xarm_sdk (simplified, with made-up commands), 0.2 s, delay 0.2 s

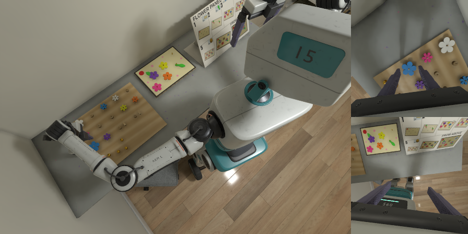R 290 -93 373, 0 0 -100, 0 -100 0, 128. L 269 709 51, 0 0 -100, 99 -16 0, 63. Base. Camera -86 390 930, 33 -13 -94, -43 -90 -2
right.set_servo_cartesian([289.8, -93.0, 373.3, -180.0, 0.0, 0.0])
right.set_gripper_position(850)
left.set_servo_cartesian([268.6, 709.0, 50.9, 179.9, -0.2, 80.9])
left.set_gripper_position(420)
base.move(0.0, 0.0, 0.0)

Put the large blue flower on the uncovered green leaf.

right.set_servo_cartesian([289.7, -93.0, 373.4, -180.0, 0.0, 0.0])
left.set_servo_cartesian([267.7, 707.9, 38.0, 179.9, -0.3, 80.9])
